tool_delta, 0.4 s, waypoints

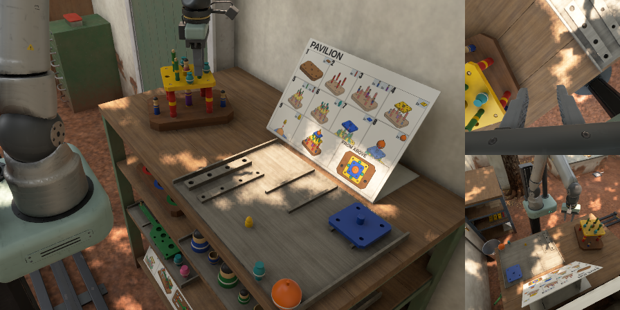R -85 421 965, 0 100 0, -4 0 -100, 37. Base. Camera 1533, 0 59 81, 100 0 0

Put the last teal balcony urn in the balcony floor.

R553654515499500530501 B500500500
